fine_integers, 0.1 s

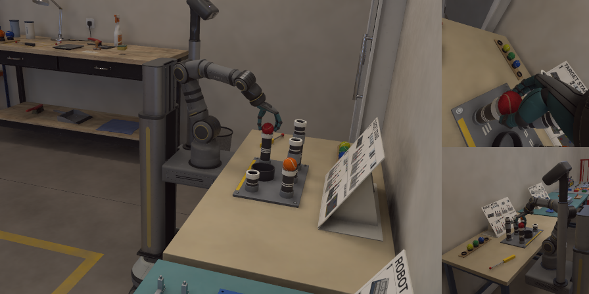R 339 -80 167, 0 0 -100, 94 33 0, 46, tips 12 8 104, 18 67 106, 3 66 105. Base. Camera 585 -1716 701, -24 90 -36, 96 28 5
33936,-8035,16652,-18155,-25632,-30,4627,1234,799,10431,1848,6729,10561,328,6642,10548,0,0,0

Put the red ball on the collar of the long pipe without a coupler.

33931,-8038,16660,-18156,-25632,-30,5736,1234,-1,10431,1848,7629,10561,328,7542,10548,-1,-4,0
